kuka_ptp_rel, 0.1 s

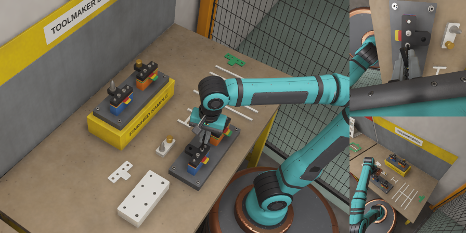R joints -30 -26 116 0 89 112, 350 166 161, 0 1 -100, 99 13 0, 6. Camera 147 1043 1292, 22 -62 -76, -91 -41 7

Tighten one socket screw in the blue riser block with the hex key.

PTP_REL {A1 0.15, A2 0.08, A3 -0.04, A4 0.22, A5 0.04, A6 7.96}
GRIP(0.0)
